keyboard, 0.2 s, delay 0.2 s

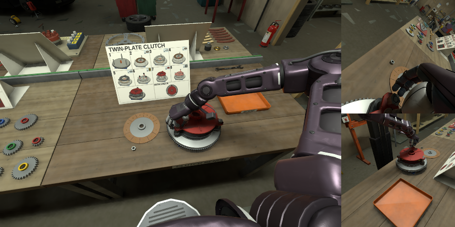R 28 471 307, 1 100 0, -99 1 -13, 29, tips 13 19 104, 20 60 105, 5 60 105, -8 33 56, -18 33 50. Base. Head -13 52. Camera 1446, 0 79 62, 100 0 0

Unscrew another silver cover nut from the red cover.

> a1 f1 s2 k1 e12
